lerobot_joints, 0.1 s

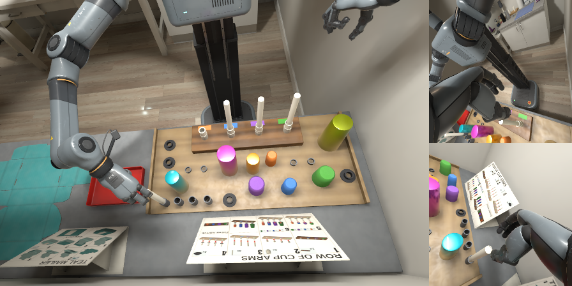R joints 41 62 -43 68 -80 52 137, 644 -287 273, 0 2 -100, 76 65 1, 40, tips 17 19 123, 26 75 124, 6 75 125, -13 40 67. L joints 71 116 -78 110 -45 103 49, 324 360 472, 2 0 -100, 77 64 1, 42, tips 17 -17 124, 26 -76 125, 6 -76 125, -13 -41 67. Torso joints 820. Base. Camera 848 23 948, -44 -9 -89, 8 99 -14
{"right_j1.pos": 40.6, "right_j2.pos": 62.0, "right_j3.pos": -42.8, "right_j4.pos": 67.8, "right_j5.pos": -80.3, "right_j6.pos": 51.6, "right_j7.pos": 137.0, "right_grip.pos": 42, "right_thumb_x.pos": 16.6, "right_thumb_y.pos": 18.6, "right_thumb_z.pos": 123.1, "right_index_x.pos": 26.1, "right_index_y.pos": 75.1, "right_index_z.pos": 124.4, "right_middle_x.pos": 5.6, "right_middle_y.pos": 74.8, "right_middle_z.pos": 124.9, "right_ring_x.pos": -13.1, "right_ring_y.pos": 40.1, "right_ring_z.pos": 66.6, "left_j1.pos": 70.8, "left_j2.pos": 115.9, "left_j3.pos": -77.9, "left_j4.pos": 110.0, "left_j5.pos": -44.8, "left_j6.pos": 103.2, "left_j7.pos": 49.2, "left_grip.pos": 44, "left_thumb_x.pos": 16.7, "left_thumb_y.pos": -17.3, "left_thumb_z.pos": 123.6, "left_index_x.pos": 26.2, "left_index_y.pos": -76.2, "left_index_z.pos": 125.1, "left_middle_x.pos": 5.6, "left_middle_y.pos": -76.0, "left_middle_z.pos": 124.7, "left_ring_x.pos": -13.1, "left_ring_y.pos": -40.6, "left_ring_z.pos": 66.8, "t1.pos": 820.1, "forward.pos": 0.0, "left.pos": 0.0, "turn_left.pos": 0.0}

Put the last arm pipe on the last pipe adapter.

{"right_j1.pos": 40.0, "right_j2.pos": 61.2, "right_j3.pos": -43.3, "right_j4.pos": 67.2, "right_j5.pos": -81.1, "right_j6.pos": 50.2, "right_j7.pos": 136.9, "right_grip.pos": 41, "right_thumb_x.pos": 16.7, "right_thumb_y.pos": 18.7, "right_thumb_z.pos": 123.1, "right_index_x.pos": 26.0, "right_index_y.pos": 74.4, "right_index_z.pos": 124.3, "right_middle_x.pos": 5.6, "right_middle_y.pos": 74.9, "right_middle_z.pos": 124.9, "right_ring_x.pos": -13.1, "right_ring_y.pos": 40.7, "right_ring_z.pos": 66.2, "left_j1.pos": 70.8, "left_j2.pos": 115.9, "left_j3.pos": -77.9, "left_j4.pos": 109.9, "left_j5.pos": -44.8, "left_j6.pos": 103.2, "left_j7.pos": 49.2, "left_grip.pos": 44, "left_thumb_x.pos": 17.2, "left_thumb_y.pos": -16.9, "left_thumb_z.pos": 123.6, "left_index_x.pos": 26.6, "left_index_y.pos": -76.9, "left_index_z.pos": 125.1, "left_middle_x.pos": 5.6, "left_middle_y.pos": -75.6, "left_middle_z.pos": 124.8, "left_ring_x.pos": -13.2, "left_ring_y.pos": -40.6, "left_ring_z.pos": 66.9, "t1.pos": 820.2, "forward.pos": 0.0, "left.pos": 0.0, "turn_left.pos": 0.0}
